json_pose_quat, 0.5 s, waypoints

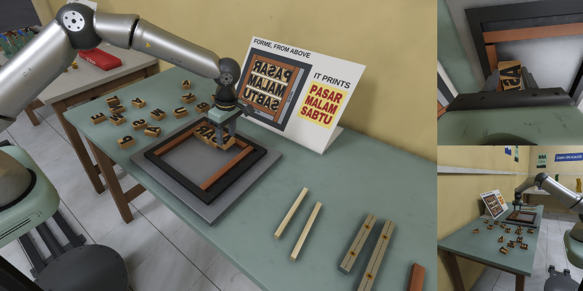R 599 -315 68, 1 0 -100, -100 -1 -1, 49. Base. Camera 113 -730 587, 55 51 -66, 67 -74 -1
{"arm": {"position": [0.599, -0.315, 0.068], "rotation": [0.002, -0.709, 0.705, -0.001], "gripper": 0.049}, "base": [0.000, 0.000, 0.000]}

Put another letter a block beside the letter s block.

{"arm": {"position": [0.599, -0.312, 0.056], "gripper": 0.047}, "base": [0.000, -0.001, 0.000]}
